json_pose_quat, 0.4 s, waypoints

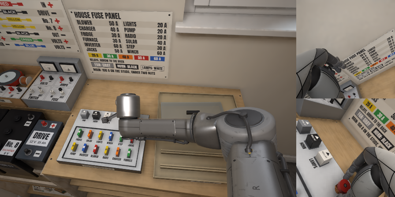R 702 -54 61, 0 -2 -100, 94 34 -1, 17, tips 15 27 134, 17 75 136, 7 47 80, -11 43 71. L 688 69 619, 0 0 -100, -100 0 0, 104, tips 9 10 133, 25 -112 135, 7 -113 135, -11 -113 131. Base. Camera 257 -187 711, 65 4 -76, 2 -100 -3
{"right": {"position": [0.702, -0.054, 0.061], "rotation": [0.006, 0.573, 0.819, -0.007], "gripper": 0.017, "thumb": [0.015, 0.027, 0.134], "index": [0.017, 0.075, 0.136], "middle": [0.007, 0.047, 0.080], "ring": [-0.011, 0.043, 0.071]}, "left": {"position": [0.688, 0.069, 0.619], "rotation": [0.000, -0.707, 0.707, 0.001], "gripper": 0.104, "thumb": [0.009, 0.010, 0.133], "index": [0.025, -0.112, 0.135], "middle": [0.007, -0.113, 0.135], "ring": [-0.011, -0.113, 0.131]}, "base": [0.000, 0.000, 0.000]}

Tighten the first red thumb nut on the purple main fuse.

{"right": {"position": [0.702, -0.054, 0.063], "rotation": [0.000, 0.532, 0.847, 0.001], "gripper": 0.000, "thumb": [0.016, 0.034, 0.134], "index": [0.017, 0.065, 0.136], "middle": [0.007, 0.047, 0.079], "ring": [-0.011, 0.044, 0.070]}, "left": {"position": [0.688, 0.070, 0.619]}, "base": [0.000, 0.000, -0.001]}
